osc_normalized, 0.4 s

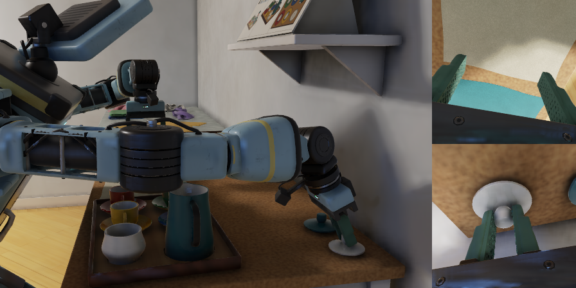R 760 -317 31, 42 0 -91, 0 100 0, 21. L 392 236 132, 0 0 -100, -100 0 0, 86. Base. Camera 352 -1037 378, 19 96 -20, 98 -20 0

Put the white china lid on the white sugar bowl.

[-0.034, 0.000, 0.094, 0.000, 0.000, 0.000, 0.71, 0.000, 0.000, 0.000, 0.000, 0.000, 0.000, -0.56, 0.000, 0.000, 0.000]
